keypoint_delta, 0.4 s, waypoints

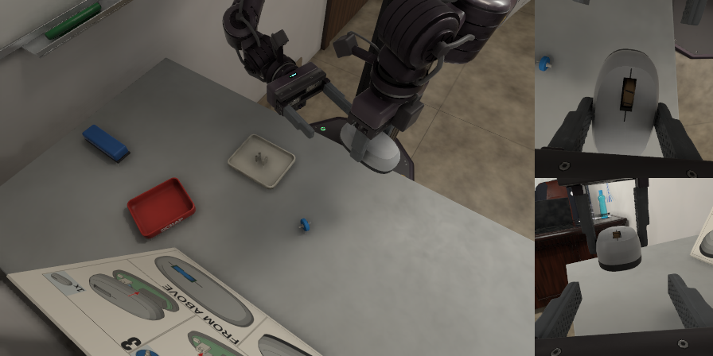R 107 465 419, 58 3 -81, -82 3 -58, 83. L 167 440 343, 0 100 0, 76 0 65, 57. Camera 595, -1 85 53, 100 1 0

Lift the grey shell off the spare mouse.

R497504498504495507508489501 L496500505495500488505500508
